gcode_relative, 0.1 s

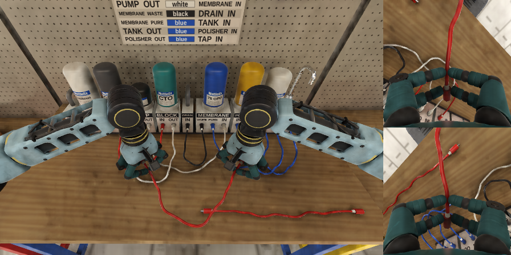R 407 -133 133, 1 -1 -100, 62 78 0, 2, tips 19 -8 109, 19 9 109, -19 14 108, -19 -13 108. L 407 126 134, 1 1 -100, -61 79 0, 2, tips 19 8 109, 19 -9 109, -19 -13 108, -19 13 108. Base. Head 0 45. Camera 134 -2 570, 71 0 -71, 0 -100 0

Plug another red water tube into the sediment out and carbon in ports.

T1 G91 G1 X0.1 Y0.4 Z0.0 A0.0 B0.0 C0.0 S0.0
T2 G91 G1 X0.1 Y0.4 Z-0.1 A0.0 B0.0 C0.0 S0.2
M100 (base) 0.3 1.7 0.0
